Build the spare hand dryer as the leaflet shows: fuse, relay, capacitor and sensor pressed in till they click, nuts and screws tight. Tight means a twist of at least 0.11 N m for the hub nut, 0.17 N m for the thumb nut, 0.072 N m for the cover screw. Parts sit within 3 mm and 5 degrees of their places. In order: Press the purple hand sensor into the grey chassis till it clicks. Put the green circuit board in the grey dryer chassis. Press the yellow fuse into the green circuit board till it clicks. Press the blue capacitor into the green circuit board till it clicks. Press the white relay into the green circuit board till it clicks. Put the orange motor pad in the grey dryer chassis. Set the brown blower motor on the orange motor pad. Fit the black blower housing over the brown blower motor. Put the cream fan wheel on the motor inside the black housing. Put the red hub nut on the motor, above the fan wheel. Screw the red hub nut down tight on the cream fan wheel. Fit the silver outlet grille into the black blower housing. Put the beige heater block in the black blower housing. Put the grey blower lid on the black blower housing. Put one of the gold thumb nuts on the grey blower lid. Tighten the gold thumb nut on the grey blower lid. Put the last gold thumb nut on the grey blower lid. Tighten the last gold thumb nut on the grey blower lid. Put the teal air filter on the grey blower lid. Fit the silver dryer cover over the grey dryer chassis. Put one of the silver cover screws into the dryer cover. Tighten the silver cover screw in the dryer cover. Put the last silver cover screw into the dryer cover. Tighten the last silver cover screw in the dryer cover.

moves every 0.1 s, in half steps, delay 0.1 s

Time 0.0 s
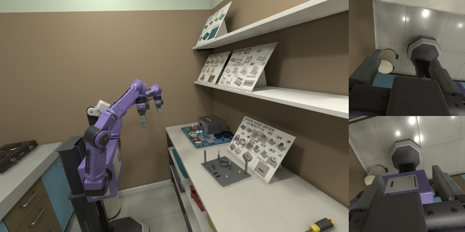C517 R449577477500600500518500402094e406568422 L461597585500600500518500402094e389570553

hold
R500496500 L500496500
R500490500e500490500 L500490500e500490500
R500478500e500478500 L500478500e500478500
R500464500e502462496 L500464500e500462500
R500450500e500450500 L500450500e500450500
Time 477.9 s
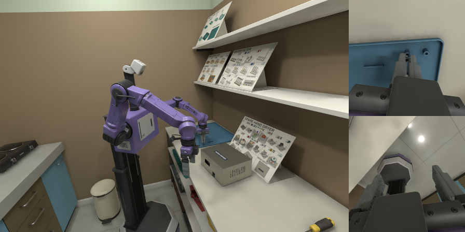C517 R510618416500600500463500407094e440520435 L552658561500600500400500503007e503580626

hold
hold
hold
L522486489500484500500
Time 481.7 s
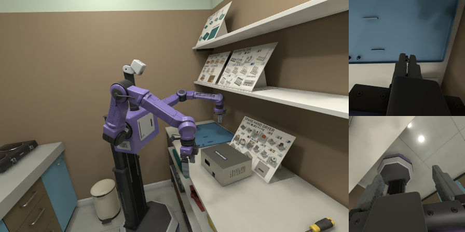C517 R508618415500600500462500408094e439520435 L597629590500600499600500500007e515563607

R498500497 L499498496 B500500456
R496500495 L500498493 B500500445
R496500495 B500500435
L499500496 B500500428
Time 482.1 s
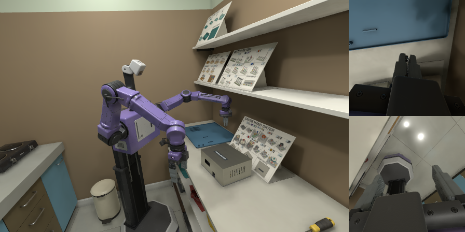C517 R489618400500600500446500416094e426520433 L606629558499600500599500483007e527563591

R496500498 B500500422
B500500419
L499498498 B500500417
L499498498 B500500418
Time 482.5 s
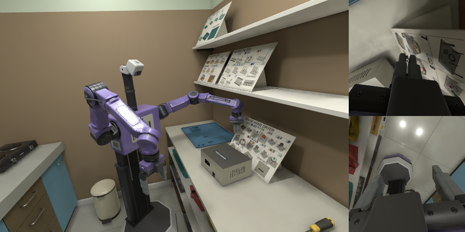C517 R463618388500600500431500428094e406520433 L610629519499600500593500464007e540563565

B500500421
B500500427
B500500434
R501500502 B500500443
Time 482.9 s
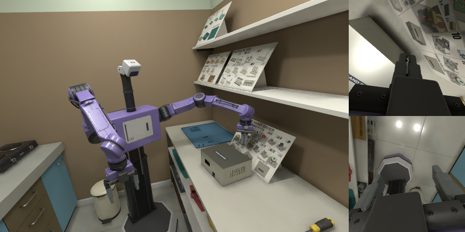C517 R431618381500600500416500446094e388520437 L604629474500600500582500443007e547563537

B500500453
L501500504 B500500465
R504500502 B500500478
hold
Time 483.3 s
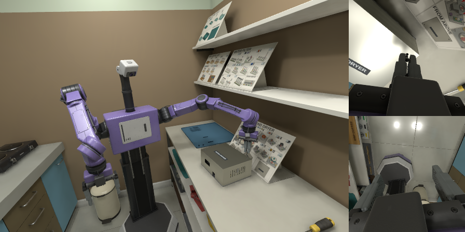C517 R419618380500600500412500453094e379520440 L599629458500600500577500436007e548563524

L504500505
R504498502
hold
hold
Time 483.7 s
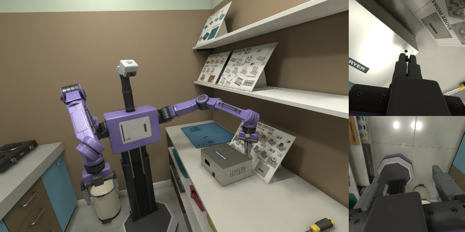C517 R420618380500600500411500453094e379520440 L600629459499600500577500436007e548563524

hold
L498510497
L496520495
L496526495
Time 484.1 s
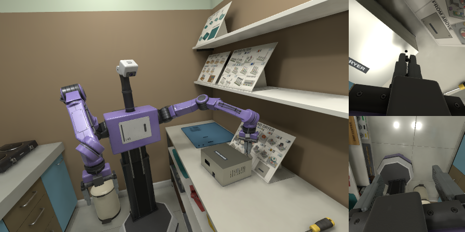C517 R420618380500600500412500453094e380520440 L599630458499600500577500436007e548563523

L496526495
hold
hold
L499502498
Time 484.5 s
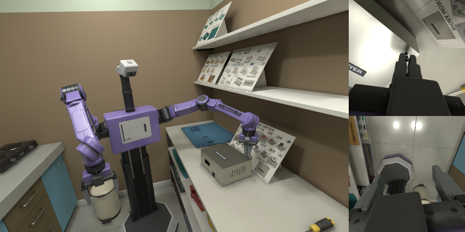C517 R420618380500600500412500453094e380520440 L599633458499600500577500436007e548564523

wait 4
L499500498
hold
hold
L498508501
L497516502
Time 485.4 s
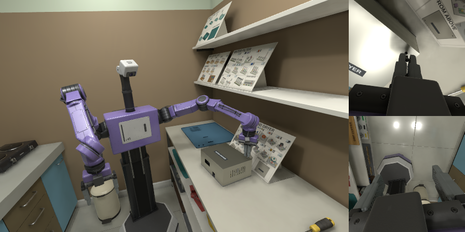C517 R420618380500600500412500453094e380520440 L599633457500600500577500436007e548564522

L498524504
L500524503
L501518502
hold
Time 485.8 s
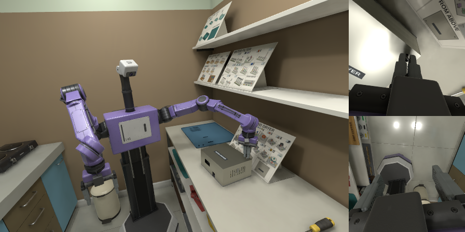C517 R419618380500600500412500453094e380520440 L599635458500600499577499436007e548564523

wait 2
L501510502
L501504502
L501500502
L501496502500500500500
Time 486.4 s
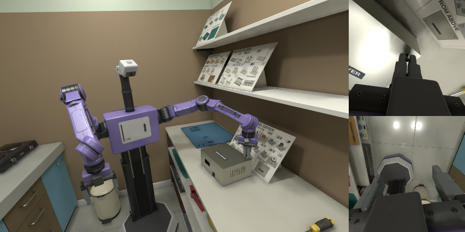C517 R420618380500600500412500453094e380520440 L599635458499600500577500436007e548564523

L501494502
hold
hold
hold
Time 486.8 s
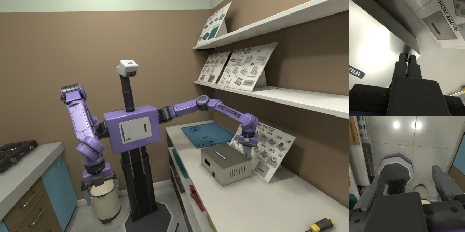C517 R420618380500600500412500453094e379520440 L599634458500600499577500436007e548564523

hold
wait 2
L500502503
hold
L500506503
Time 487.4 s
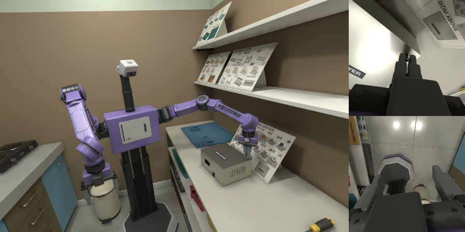C517 R420618380500600500412500453094e380520440 L599635458500600499577500436007e548564523

L500506500
L500508500
L500508500
L500508500
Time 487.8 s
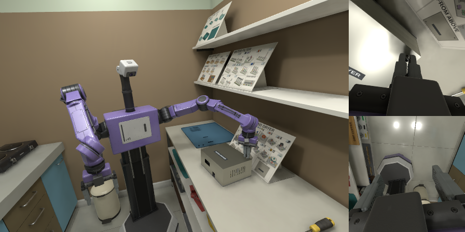C517 R420618380500600500412500453094e380520440 L599636458500600499577500436007e548564523

L500508500
L500508500
hold
hold
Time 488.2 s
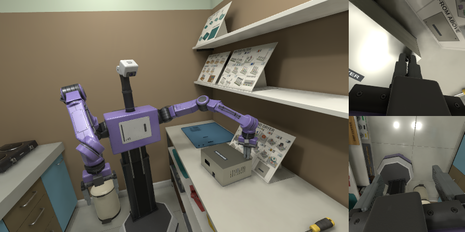C517 R420618380500600500412500453094e380520440 L599637458500600499577500436007e548565523

hold
hold
L498500501500544500500e505512506
L498502501502590499500
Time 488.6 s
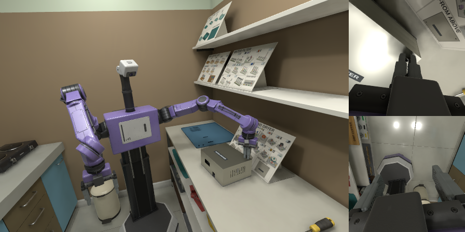C517 R420618380500600500412500453094e380520440 L599637458500600500575500434007e548565523

L498502501502628499500
L498502501500644500500
L498502501500648500500e506520508
L498502501500650500500
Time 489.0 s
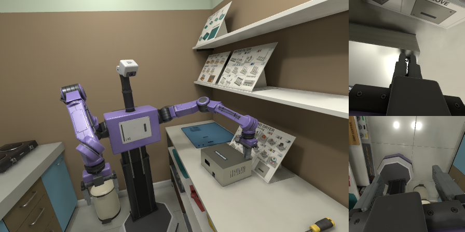C517 R420618380500600500412500453094e380520440 L599637458500600500514500401007e549567525

L500502500500650500500
L500502500500650500500e505520506
L500502500500650500500
L500502500500650500500
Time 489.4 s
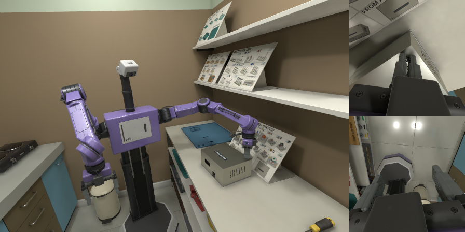C517 R420618380500600500412500453094e379520440 L599637459500600500439500421007e550570526

L500502500500650500500
L499502498502652499500e504518502
L499502498502652499500
L499502498500650500500
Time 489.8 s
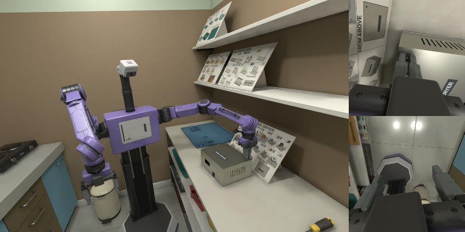C517 R420618380500600500412500453094e380520440 L599637459500600500401500488007e550573526

L499502498500650500500
L499502498500650500500e502516503
L499502498500652500500
L498502497500652500500
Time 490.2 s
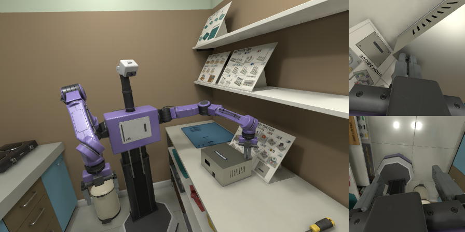C517 R420618380500600500412500453094e380520440 L599637459500600500422500563007e551575527

L498502497500652500500
L498502497500650500500e501518502
L496502498500650500500
L496502498500650500500
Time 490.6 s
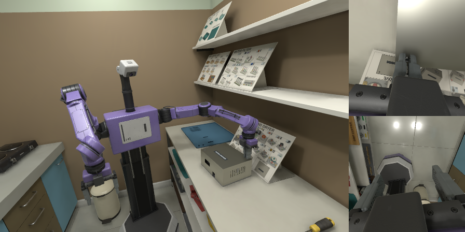C517 R420618380500600500412500453094e379520440 L599637458500600500491500600007e551577527

L496502498500650500500
L496502498500636500514
L496500501500562500509
L498498501500476500500
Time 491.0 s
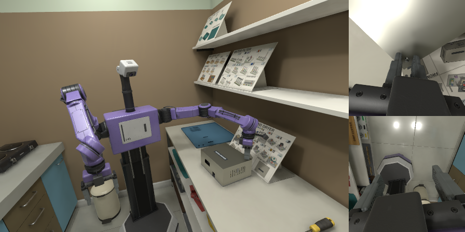C517 R420618380500600500412500453094e379520440 L599638458500600500558500582019e551578527

L500496500500402500500e500498500
L500498500500366500500
L500500500500352500500
L500500500500348500500
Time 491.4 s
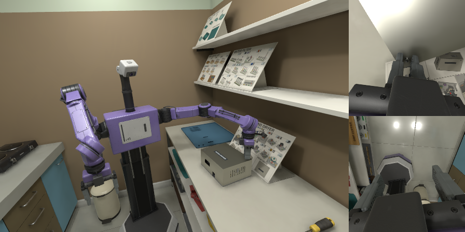C517 R420618380500600500412500453094e380520440 L599637458500600500494500600016e551577527

L498500501500348500500
L500498500498348501500
L498498501498348501500e500492500
L500500500500348500500
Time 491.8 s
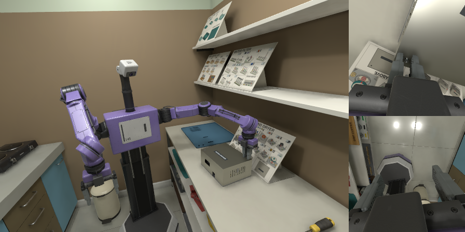C517 R420618380500600500412500453094e380520440 L599637458500600500424500565016e551575527

L500500500500348500500
L499500498500348500500
L500498500500348500500
L498498501500346500500e498486497
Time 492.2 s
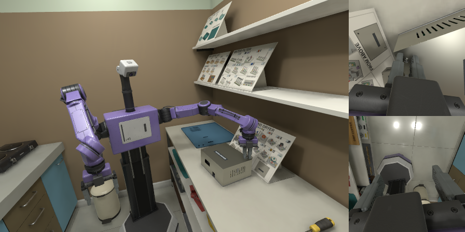C517 R420618380500600500412500453094e380520440 L599637458501600500400501500016e550573526

L500500500498346501500
L500500500498346501500
L500500500498348501500
L500500500500348500500e496486495
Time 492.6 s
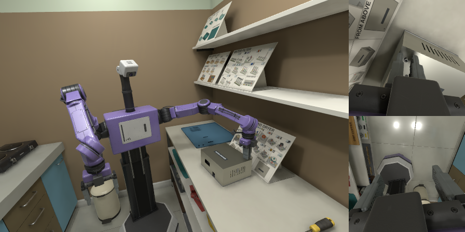C517 R420618380500600500412500453094e379520440 L599637458500600500439500421016e550570526

L498500501500348500500
L500498500500348500500
L500500500500348500500
L500498500500356500500e496484491
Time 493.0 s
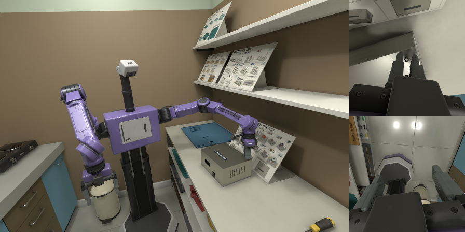C517 R420618380500600500412500453094e380520440 L599637458500600500505500400016e549568525

L500500500500392500500
L500498500498444501484
L500500500500518500500
L500500500500580500500
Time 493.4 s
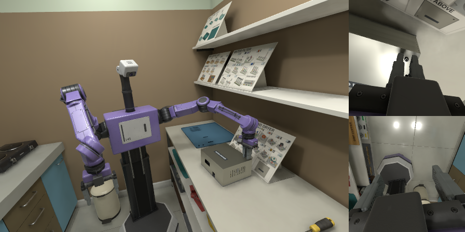C517 R420618380500600500412500453094e380520440 L599637458500600500545500411007e549567524

L500500500500622500500
L500500500500642500500e506520508
L500500500500650500500
L500500500500652500500
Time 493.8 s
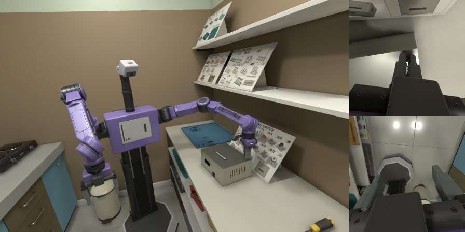C517 R420618380500600500412500453094e380520440 L599637458500600500479500402007e550569525

L500500500500652500500
L499500498500652500500e505522506
L499500498500652500500
L499500498500654500500
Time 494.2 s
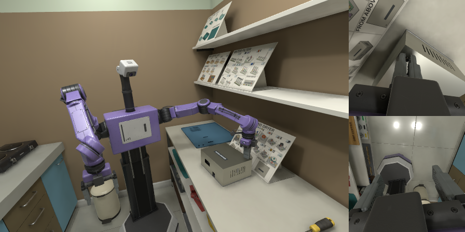C517 R420618380500600500412500453094e380520440 L599637459500600500410500456007e550572526

L499500498500654500500
L499500498500654500500
L499500498500652500500
L498500497500652500500e502518503
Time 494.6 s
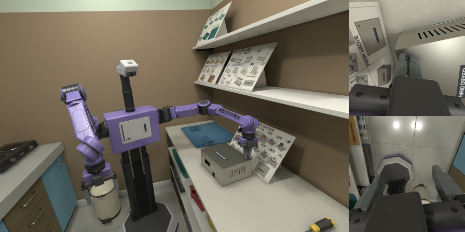C517 R420618380500600500412500453094e380520440 L599637459500600500406500535007e551573526

L498500497500652500500
L498500497500652500500
L496500498500652500500
L496500498500652500500
